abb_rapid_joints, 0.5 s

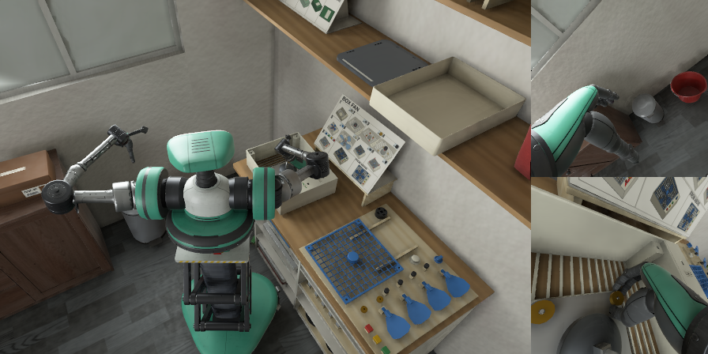R joints 80 49 -103 80 58 -91 138, 501 -388 809, 1 1 -100, -15 -99 -1, 25, tips 14 26 124, 24 67 125, 6 66 124, -9 40 59, -22 40 53. L joints 65 113 -49 136 77 -69 58, 366 405 1095, 0 0 -100, -91 -42 0, 96, tips 15 12 123, 21 -106 124, 4 -106 125, -13 -107 122, -28 -104 102. Torso joints 289. Base. Camera -839 -221 2271, 67 1 -74, 1 -100 -1
T_ROB_R: MoveAbsJ [79.8,48.7,-103.3,79.7,57.7,-90.6,138.1], vmax, fine, tool0;
T_ROB_R: g_MoveTo 24.9;
T_ROB_R: Set_thumb [13.9,26.4,124.1];
T_ROB_R: Set_index [24.3,67.1,124.7];
T_ROB_R: Set_middle [6.0,65.5,124.2];
T_ROB_R: Set_ring [-9.3,39.9,58.5];
T_ROB_R: Set_little [-21.7,39.8,52.7];
T_ROB_L: MoveAbsJ [65.1,113.4,-48.7,136.1,77.1,-69.4,57.5], vmax, fine, tool0;
T_ROB_L: g_MoveTo 96.0;
T_ROB_L: Set_thumb [15.1,12.0,123.1];
T_ROB_L: Set_index [21.1,-105.7,124.2];
T_ROB_L: Set_middle [4.0,-106.2,125.3];
T_ROB_L: Set_ring [-12.5,-106.9,121.5];
T_ROB_L: Set_little [-28.1,-104.4,102.2];
Set_torso [289.2];
Set_base [0.0,0.0,0.0];

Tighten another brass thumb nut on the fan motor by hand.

T_ROB_R: MoveAbsJ [85.3,67.9,-113.9,100.4,35.1,-54.6,96.9], vmax, fine, tool0;
T_ROB_R: g_MoveTo 28.4;
T_ROB_R: Set_thumb [15.1,25.7,124.2];
T_ROB_R: Set_index [23.8,68.4,125.7];
T_ROB_R: Set_middle [6.0,67.8,125.2];
T_ROB_R: Set_ring [-10.3,39.9,65.5];
T_ROB_R: Set_little [-20.6,38.8,59.7];
T_ROB_L: MoveAbsJ [64.9,113.3,-48.8,136.1,76.9,-69.3,57.7], vmax, fine, tool0;
Set_torso [290.0];
Set_base [0.0,0.1,0.0];
